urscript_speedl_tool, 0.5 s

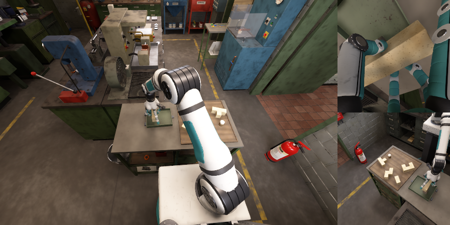R -116 764 579, 1 100 0, -99 1 -10, 33, tips 0 -30 146, 99 -32 140, 12 18 146, -12 18 146, -100 -33 140. Base. Camera 893, 0 80 61, 100 0 0

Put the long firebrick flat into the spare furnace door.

speedl(in_tool([-0.032, 0.089, 0.061, 0.00, 0.00, 0.01]), a=5)
rq_move(225)
set_thumb([0.000, 0.000, 0.000])
set_index([0.000, 0.000, 0.000])
set_middle([0.000, 0.000, 0.000])
set_ring([0.000, 0.000, 0.000])
set_little([0.000, 0.000, 0.000])
set_base([0.000, 0.000, 0.000])
